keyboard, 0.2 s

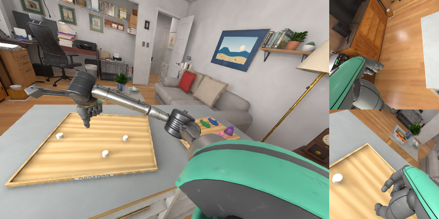R -255 329 375, 0 100 -1, -42 1 91, 15, tips 15 26 124, 15 68 125, 6 44 74, -10 40 66, -21 39 60. L -391 29 -84, 0 100 0, 81 0 -58, 96, tips 15 12 123, 21 -106 124, 4 -106 125, -13 -107 122, -28 -104 102. Base. Head -55 20. Camera 414, 10 47 87, 98 -21 0

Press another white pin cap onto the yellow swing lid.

R> a45 f6 s16 q1 x1
